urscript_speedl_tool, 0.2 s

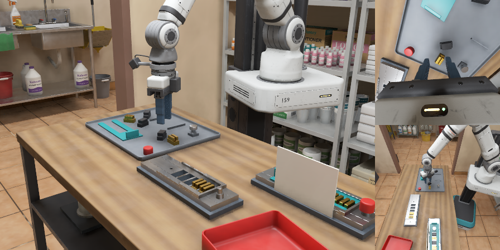R -65 356 1055, 0 100 -1, 34 1 94, 37. Base. Camera 1316, 0 34 94, 100 0 0

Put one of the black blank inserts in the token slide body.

speedl(in_tool([0.068, 0.086, 0.046, -0.01, -0.01, -0.23]), a=5)
rq_move(168)
set_base([0.000, 0.000, 0.00])
